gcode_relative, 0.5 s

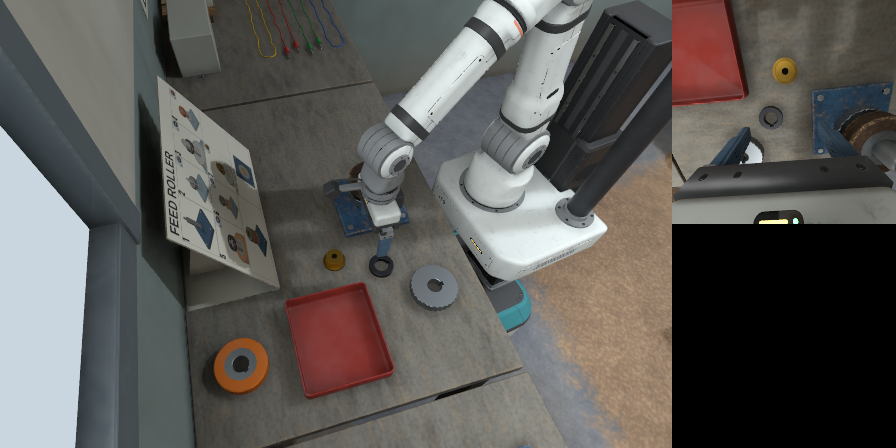R 443 65 109, 0 1 -100, -16 -99 -1, 96. Base. Camera 709 458 806, -24 -52 -82, -91 40 1

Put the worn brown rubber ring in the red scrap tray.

G91 G1 X-26.3 Y-95.6 Z59.7 A0.0 B0.0 C0.0 S110.0
